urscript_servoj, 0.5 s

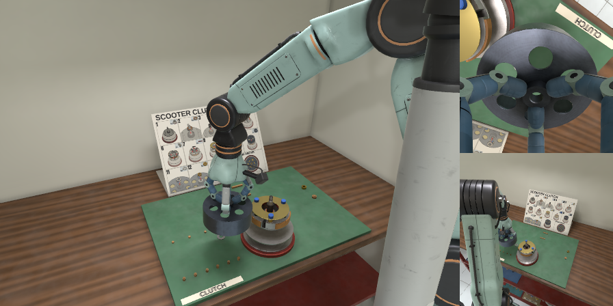R joints -31 12 111 -5 50 -57, 365 219 182, 0 0 -100, 0 100 0, 23, tips 0 -20 131, 17 10 131, -16 9 131. Torso joints 280. Base. Camera -172 471 654, 79 -38 -48, -42 -91 1
servoj([-0.5361, 0.2169, 1.9404, -0.0835, 0.8701, -0.9874])
rq_move(214)
set_thumb([0.000, -0.020, 0.131])
set_index([0.017, 0.010, 0.131])
set_middle([-0.016, 0.009, 0.131])
set_torso([0.280])
set_base([0.000, 0.000, 0.0000])

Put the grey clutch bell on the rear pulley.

servoj([-0.3328, 0.0711, 1.9678, -0.0536, 0.9803, -1.2127])
rq_move(240)
set_thumb([0.000, -0.014, 0.128])
set_index([0.008, 0.004, 0.125])
set_middle([-0.008, 0.005, 0.125])
set_base([0.000, 0.000, 0.0001])
